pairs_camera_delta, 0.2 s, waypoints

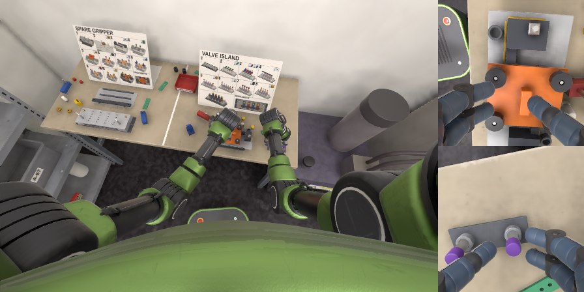R 286 -10 1002, 0 39 92, -97 -24 11, 28, tips 0 -23 146, 12 22 147, -12 21 147. L 45 -68 943, 0 40 92, 20 -90 39, 32, tips 0 25 146, 12 -24 146, -12 -24 147. Base. Head -4 67. Camera 965, 0 -39 -92

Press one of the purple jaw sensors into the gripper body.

R: position x=+0 y=+1 z=+0 grip=-10 thumb thumb_x=+0 thumb_y=+6 thumb_z=+0 index index_x=+0 index_y=-5 index_z=+0 middle middle_x=+0 middle_y=-5 middle_z=+0 | L: position x=+0 y=+0 z=+0 grip=+1 thumb thumb_x=+0 thumb_y=+0 thumb_z=+0 index index_x=+0 index_y=+1 index_z=+0 middle middle_x=+0 middle_y=+0 middle_z=+0 | base forward=+0 left=-1 turn_left=+0.0
